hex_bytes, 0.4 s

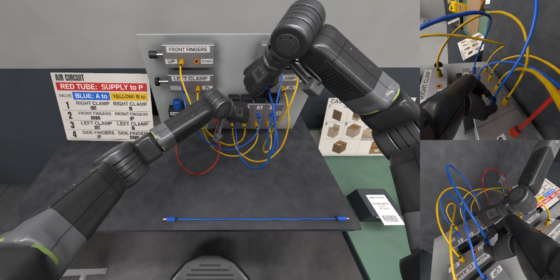R 170 284 463, 47 57 67, -77 64 0, 2, tips 15 35 124, 17 59 126, 7 45 63, -10 43 56, -22 42 50. L 100 480 543, -10 74 67, -99 -14 0, 3, tips 16 -34 125, 16 -59 126, 7 -45 62, -10 -43 55, -22 -42 50. Base. Head 0 48. Camera 619, 0 75 67, 100 0 0

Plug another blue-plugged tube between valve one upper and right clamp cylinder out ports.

8018067F8800800800FFF800800800800800800800800800800800800800800800800800800800800800FFF800800800800800800800800800800800800800800800800800800800800
